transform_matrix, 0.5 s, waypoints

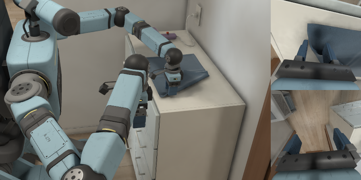R 380 -330 1082, 0 0 -100, 0 100 0, 94. L 625 75 887, 0 0 -100, 0 100 0, 45. Camera 216 -1152 1729, 16 82 -55, 98 -18 2
right matrix: -1.000 0.000 0.000 0.380 0.000 1.000 0.000 -0.330 0.000 0.000 -1.000 1.082; gripper: 0.094
left matrix: -1.000 0.005 0.001 0.625 0.005 1.000 0.003 0.075 -0.001 0.003 -1.000 0.887; gripper: 0.045

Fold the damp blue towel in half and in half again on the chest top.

right matrix: -1.000 0.001 -0.001 0.380 0.001 1.000 0.000 -0.330 0.001 0.000 -1.000 1.082
left matrix: -0.997 -0.073 0.000 0.636 -0.073 0.997 0.003 0.084 0.000 0.003 -1.000 0.940
